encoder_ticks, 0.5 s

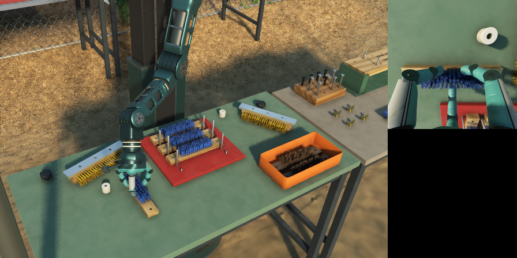R joints 70 15 65 26 -48 137, 263 -397 40, 0 0 -100, -78 63 0, 45, tips 0 -29 151, 24 14 151, -31 18 153. Torso joints 835. Base. Camera 1107 -924 1044, -58 54 -61, 66 75 4
2844,2220,2792,2347,1501,3607,45,0,-29,151,24,14,151,-31,18,153,835,0,0,2048

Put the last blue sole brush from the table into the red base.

2846,2193,2969,2319,1360,3661,29,0,-23,149,17,10,149,-17,10,149,835,0,0,2048
